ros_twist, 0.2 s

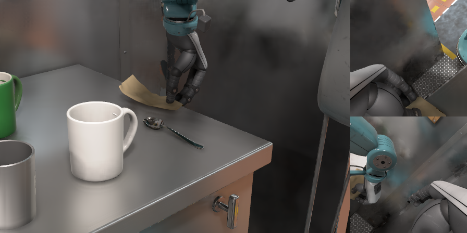R 398 -97 216, 0 0 -100, 100 0 0, 96, tips 15 -12 123, 21 106 124, 4 106 125. L 490 36 7, 5 47 -88, -9 88 46, 15, tips 15 -32 124, 21 -62 125, 4 -62 125. Camera -209 740 400, 65 -65 -40, -70 -71 2

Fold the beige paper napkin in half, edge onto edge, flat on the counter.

right_twist: {linear: {x: 0.000, y: 0.000, z: 0.000}, angular: {x: 0.00, y: 0.00, z: 0.00}}
right_gripper: {position: 0.096}
right_thumb: {thumb_x: 0.000, thumb_y: 0.000, thumb_z: 0.000}
right_index: {index_x: 0.000, index_y: 0.000, index_z: 0.000}
right_middle: {middle_x: 0.000, middle_y: 0.000, middle_z: 0.000}
left_twist: {linear: {x: -0.001, y: -0.001, z: 0.002}, angular: {x: -0.18, y: 0.03, z: 0.00}}
left_gripper: {position: 0.015}
left_thumb: {thumb_x: 0.000, thumb_y: 0.000, thumb_z: 0.000}
left_index: {index_x: 0.000, index_y: 0.000, index_z: 0.000}
left_middle: {middle_x: 0.000, middle_y: 0.000, middle_z: 0.000}
